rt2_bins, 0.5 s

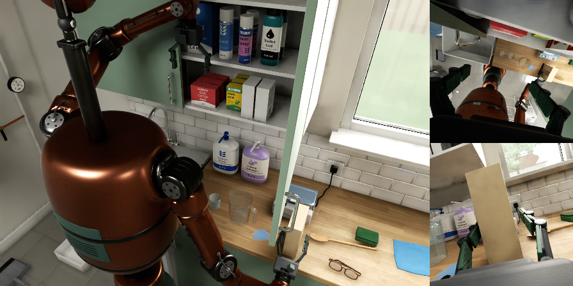R 397 -571 95, 95 2 32, 2 -100 0, 88. L 510 -18 724, 0 0 -100, 0 -100 0, 138. Camera -554 -630 1261, 73 34 -60, 43 -91 0

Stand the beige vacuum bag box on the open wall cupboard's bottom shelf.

0 128 128 128 128 127 128 150 128 128 128 128 128 128 0
